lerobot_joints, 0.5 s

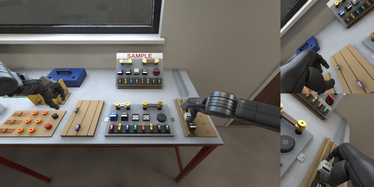R joints 82 64 -89 126 46 -70 70, 448 -237 46, 0 -1 -100, 100 0 0, 20, tips 15 22 125, 15 71 125, 7 44 74, -10 40 66, -21 39 60. L joints 95 80 -80 124 71 -73 46, 430 334 159, 0 0 -100, -100 0 0, 19, tips 15 -23 124, 15 -71 126, 6 -43 74, -10 -40 66, -21 -39 59. Torso joints 278. Base. Head 0 40. Camera 102 0 514, 73 0 -68, 0 -100 0
{"right_j1.pos": 82.3, "right_j2.pos": 63.8, "right_j3.pos": -89.1, "right_j4.pos": 125.7, "right_j5.pos": 46.4, "right_j6.pos": -70.5, "right_j7.pos": 69.8, "right_grip.pos": 21, "right_thumb_x.pos": 14.9, "right_thumb_y.pos": 22.1, "right_thumb_z.pos": 124.6, "right_index_x.pos": 15.0, "right_index_y.pos": 71.2, "right_index_z.pos": 125.2, "right_middle_x.pos": 6.6, "right_middle_y.pos": 43.6, "right_middle_z.pos": 73.8, "right_ring_x.pos": -9.8, "right_ring_y.pos": 40.0, "right_ring_z.pos": 66.0, "right_little_x.pos": -21.5, "right_little_y.pos": 38.9, "right_little_z.pos": 59.6, "left_j1.pos": 95.1, "left_j2.pos": 80.3, "left_j3.pos": -80.3, "left_j4.pos": 124.2, "left_j5.pos": 70.9, "left_j6.pos": -73.3, "left_j7.pos": 46.3, "left_grip.pos": 20, "left_thumb_x.pos": 15.1, "left_thumb_y.pos": -23.1, "left_thumb_z.pos": 124.1, "left_index_x.pos": 15.3, "left_index_y.pos": -70.7, "left_index_z.pos": 125.9, "left_middle_x.pos": 5.8, "left_middle_y.pos": -43.1, "left_middle_z.pos": 74.3, "left_ring_x.pos": -9.7, "left_ring_y.pos": -40.4, "left_ring_z.pos": 65.8, "left_little_x.pos": -21.5, "left_little_y.pos": -38.9, "left_little_z.pos": 59.3, "t1.pos": 278.3, "forward.pos": 0.0, "left.pos": 0.0, "turn_left.pos": 0.0, "pan.pos": 0.0, "tilt.pos": 39.9}

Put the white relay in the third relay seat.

{"right_j1.pos": 82.3, "right_j2.pos": 63.8, "right_j3.pos": -89.1, "right_j4.pos": 125.6, "right_j5.pos": 46.3, "right_j6.pos": -70.4, "right_j7.pos": 69.8, "right_grip.pos": 0, "right_thumb_x.pos": 15.0, "right_thumb_y.pos": 30.6, "right_thumb_z.pos": 123.7, "right_index_x.pos": 15.1, "right_index_y.pos": 65.0, "right_index_z.pos": 124.3, "right_middle_x.pos": 6.6, "right_middle_y.pos": 43.7, "right_middle_z.pos": 74.0, "right_ring_x.pos": -9.8, "right_ring_y.pos": 40.1, "right_ring_z.pos": 65.8, "right_little_x.pos": -21.3, "right_little_y.pos": 38.8, "right_little_z.pos": 59.7, "left_j1.pos": 95.1, "left_j2.pos": 80.3, "left_j3.pos": -80.3, "left_j4.pos": 124.2, "left_j5.pos": 70.9, "left_j6.pos": -73.3, "left_j7.pos": 46.3, "left_grip.pos": 20, "left_thumb_x.pos": 15.0, "left_thumb_y.pos": -23.1, "left_thumb_z.pos": 124.9, "left_index_x.pos": 15.1, "left_index_y.pos": -70.2, "left_index_z.pos": 125.9, "left_middle_x.pos": 5.7, "left_middle_y.pos": -43.3, "left_middle_z.pos": 74.6, "left_ring_x.pos": -9.8, "left_ring_y.pos": -40.4, "left_ring_z.pos": 65.9, "left_little_x.pos": -21.0, "left_little_y.pos": -39.2, "left_little_z.pos": 59.5, "t1.pos": 278.4, "forward.pos": -0.1, "left.pos": -0.1, "turn_left.pos": 0.0, "pan.pos": 0.0, "tilt.pos": 39.9}
